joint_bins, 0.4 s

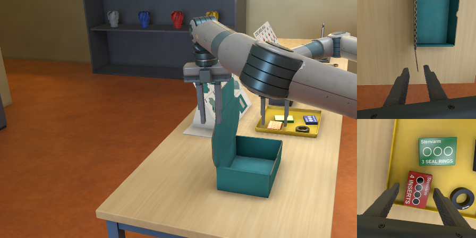R joints 84 65 -90 118 -95 87 -39, 508 -365 812, -1 0 -100, -100 -4 1, 80. L joints 117 35 -102 92 114 -95 -27, 611 201 1046, -5 0 -100, -99 -13 5, 35. Torso joints 602. Base. Camera 282 1271 1511, 35 -86 -38, -93 -35 -5

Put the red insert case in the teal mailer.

125 128 127 127 125 125 128 159 128 128 128 128 128 128 128 69 128 128 128 128
